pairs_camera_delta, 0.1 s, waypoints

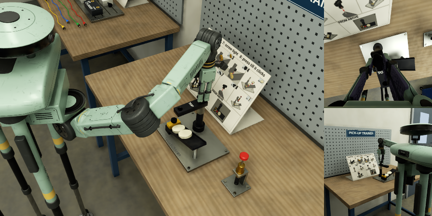R 157 -52 1265, -1 73 69, 23 67 -71, 23. Base. Camera 1037, 1 -73 -69

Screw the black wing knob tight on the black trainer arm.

position x=+2 y=-1 z=+0 rotation rx=+0.3 ry=+29.7 rz=+27.6 grip=-8 | base forward=-1 left=+0 turn_left=+0.0
